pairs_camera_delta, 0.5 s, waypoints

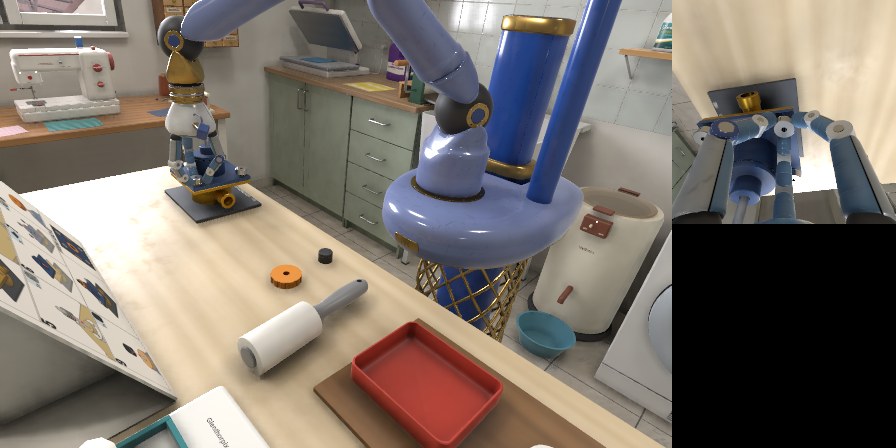R -280 -96 814, -6 88 48, -100 -4 -4, 23, tips 0 -19 147, 16 9 147, -18 10 147. Base. Camera 410, 6 -88 -48

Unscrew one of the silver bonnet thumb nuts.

position x=+0 y=-1 z=+0 rotation rx=+2.7 ry=-37.8 rz=-20.7 grip=-18 thumb thumb_x=+0 thumb_y=+10 thumb_z=-4 index index_x=-10 index_y=-6 index_z=-6 middle middle_x=+12 middle_y=-6 middle_z=-6 | base forward=+0 left=+0 turn_left=+0.0
